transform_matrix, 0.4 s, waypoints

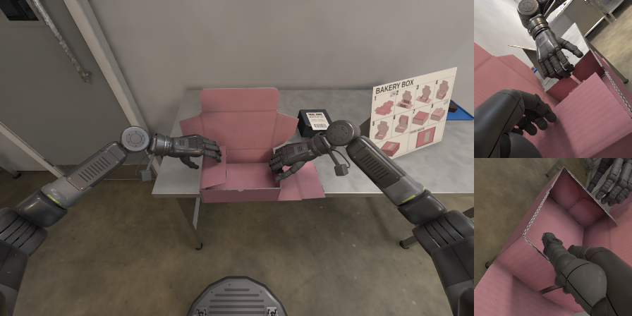R 472 -175 858, 11 2 -99, 4 100 2, 0, tips 64 95 80, 23 71 100, 5 73 105, -13 68 101, -31 61 87. L 480 101 903, 22 -36 -91, -9 92 -39, 68, tips 15 -6 124, 21 -90 125, 4 -88 125, -13 -88 122, -27 -89 109. Base. Head 0 48. Camera 82 1 1396, 65 0 -76, 0 -100 0
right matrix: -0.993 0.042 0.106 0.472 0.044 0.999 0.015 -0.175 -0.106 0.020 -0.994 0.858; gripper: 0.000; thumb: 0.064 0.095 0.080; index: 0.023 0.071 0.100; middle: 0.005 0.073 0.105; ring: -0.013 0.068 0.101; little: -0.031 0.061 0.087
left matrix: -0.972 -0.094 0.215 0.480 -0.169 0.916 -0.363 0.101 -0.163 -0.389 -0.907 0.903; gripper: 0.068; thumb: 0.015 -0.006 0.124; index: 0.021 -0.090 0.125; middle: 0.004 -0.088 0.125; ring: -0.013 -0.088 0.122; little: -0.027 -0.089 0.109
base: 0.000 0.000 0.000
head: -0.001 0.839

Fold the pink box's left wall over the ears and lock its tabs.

right matrix: -0.995 0.041 0.090 0.470 0.040 0.999 -0.008 -0.177 -0.090 -0.005 -0.996 0.849; thumb: 0.065 0.095 0.080; index: 0.023 0.071 0.101; ring: -0.013 0.069 0.102; little: -0.030 0.061 0.086
left matrix: -0.965 -0.076 0.250 0.482 -0.113 0.984 -0.135 0.095 -0.236 -0.159 -0.959 0.864; gripper: 0.053; thumb: 0.015 -0.012 0.124; index: 0.021 -0.080 0.125; middle: 0.004 -0.080 0.125; ring: -0.013 -0.081 0.122; little: -0.027 -0.082 0.109
head: -0.003 0.837
